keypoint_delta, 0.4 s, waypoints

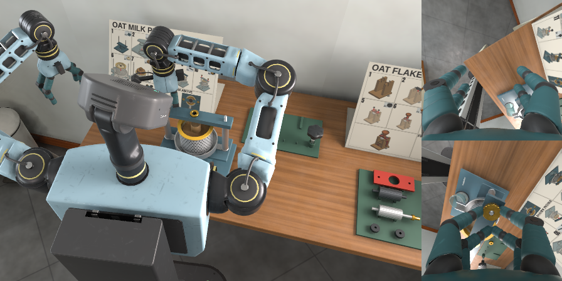R -139 835 768, 0 100 0, -17 0 98, 22, tips 18 -19 130, 19 19 130, -19 5 125, -19 -6 126. L -456 813 815, 0 100 0, 71 0 70, 84, tips 18 50 131, 19 -50 131, -19 -50 131, -19 50 131. Base. Camera 1083, -1 80 60, 100 2 0

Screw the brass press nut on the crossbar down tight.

R494499483470501524526501477t500518493i500472487m500488494r500512494 L500500499496500498502500504t500500500i500500501m500500500r500500500 B500500500
